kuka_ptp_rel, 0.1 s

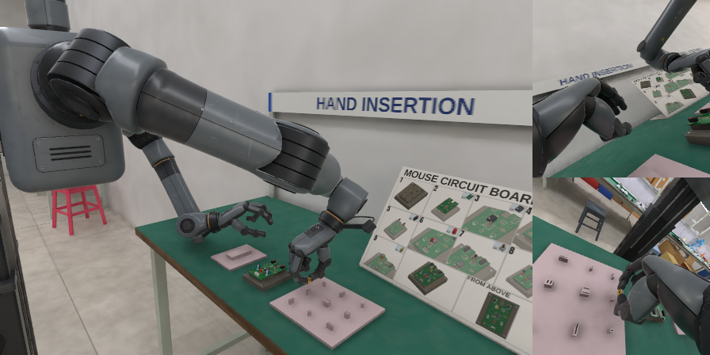R joints 53 45 -69 75 104 -99 -128, 477 -223 39, -8 -1 -100, -97 25 8, 0, tips 17 34 107, 25 56 109, 6 44 70, -13 41 63. L joints 52 42 -112 82 -79 -71 164, 522 15 86, 70 -54 -47, -45 17 -87, 26, tips 17 -26 124, 25 -68 125, 6 -68 124, -13 -41 66. Torso joints 734. Base. Camera -1 -754 460, 55 80 -24, 82 -57 0

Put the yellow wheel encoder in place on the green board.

R: PTP_REL {A1 0.04, A2 -0.29, A3 0.16, A4 0.47, A5 0.12, A6 0.14, A7 1.00}
